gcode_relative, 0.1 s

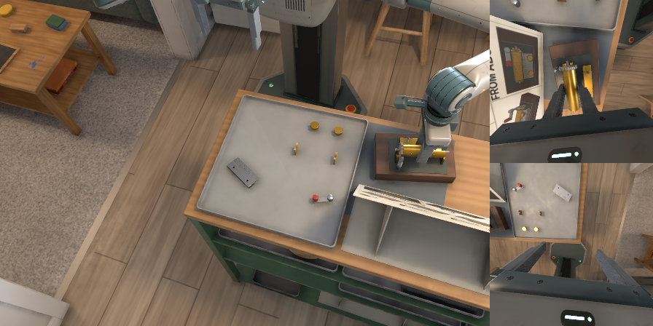R 442 12 1185, 0 0 -100, 0 -100 0, 128. L 442 518 940, 0 0 -100, -95 -32 0, 32. Camera 1069 470 1955, -37 -31 -87, -43 89 -14

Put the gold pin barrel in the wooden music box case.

T2 G91 G1 X0.1 Y0.1 Z-2.3 A0.0 B0.0 C0.0 S25.1
